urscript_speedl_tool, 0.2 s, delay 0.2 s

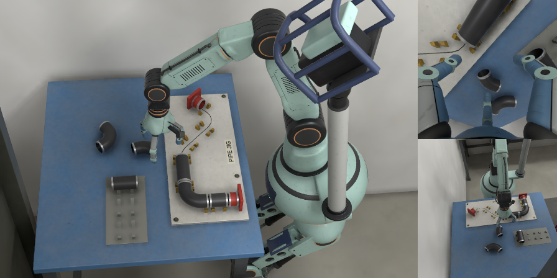R -94 1509 1251, 0 100 -2, -95 0 -31, 102, tips 0 -59 147, 51 29 146, -52 30 146. Camera 2453, 3 76 65, 100 -4 0

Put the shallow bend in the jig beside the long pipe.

speedl(in_tool([-0.099, 0.043, 0.033, 0.01, -0.04, -0.34]), a=5)
rq_move(71)
set_thumb([0.000, 0.000, 0.000])
set_index([0.000, 0.000, 0.000])
set_middle([0.000, 0.000, 0.000])
